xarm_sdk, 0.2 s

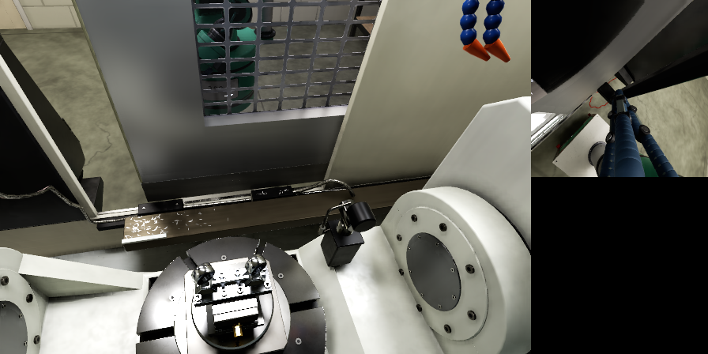R 391 -151 363, 24 -67 -70, 1 -72 69, 10. Camera 1226 -85 957, -62 18 -77, 20 98 6
arm.set_servo_cartesian([390.9, -151.4, 363.3, 135.2, -9.6, 10.1])
arm.set_gripper_position(68)

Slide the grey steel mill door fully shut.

arm.set_servo_cartesian([387.1, -206.1, 364.0, 134.1, -9.4, 9.5])
